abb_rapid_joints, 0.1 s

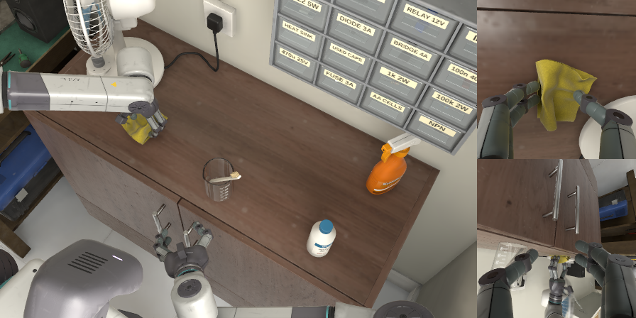R joints 90 25 -123 135 -5 -67 -4, 406 111 826, 57 59 -57, -77 63 -13, 55, tips 0 -37 145, 12 36 146, -12 36 147. L joints 121 59 -121 109 90 -76 -45, 597 362 825, 0 9 -100, 5 99 9, 50, tips 0 34 145, 12 -33 147, -12 -33 147. Torso joints 169. Camera 118 -215 1950, 41 25 -88, 53 -85 1
T_ROB_R: MoveAbsJ [90.3,25.1,-122.8,134.6,-5.5,-66.7,-3.9], vmax, fine, tool0;
T_ROB_R: g_MoveTo 55.3;
T_ROB_R: Set_thumb [0.0,-36.7,145.4];
T_ROB_R: Set_index [11.5,35.7,146.5];
T_ROB_R: Set_middle [-11.5,35.8,146.6];
T_ROB_L: MoveAbsJ [120.6,58.9,-120.7,108.9,90.0,-76.3,-44.9], vmax, fine, tool0;
T_ROB_L: g_MoveTo 50.1;
T_ROB_L: Set_thumb [0.0,34.3,145.4];
T_ROB_L: Set_index [11.5,-33.1,146.7];
T_ROB_L: Set_middle [-11.5,-32.9,146.9];
Set_torso [168.8];

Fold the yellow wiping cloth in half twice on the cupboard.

T_ROB_R: MoveAbsJ [90.2,25.1,-122.9,134.5,-5.6,-66.6,-3.9], vmax, fine, tool0;
T_ROB_R: g_MoveTo 55.7;
T_ROB_R: Set_thumb [0.0,-37.0,145.5];
T_ROB_R: Set_index [11.5,36.3,146.5];
T_ROB_R: Set_middle [-11.5,36.4,146.5];
T_ROB_L: MoveAbsJ [120.7,59.7,-121.3,108.5,89.9,-75.7,-46.1], vmax, fine, tool0;
T_ROB_L: g_MoveTo 49.9;
T_ROB_L: Set_thumb [0.0,34.4,145.4];
T_ROB_L: Set_index [11.5,-33.2,146.6];
T_ROB_L: Set_middle [-11.5,-33.0,146.8];
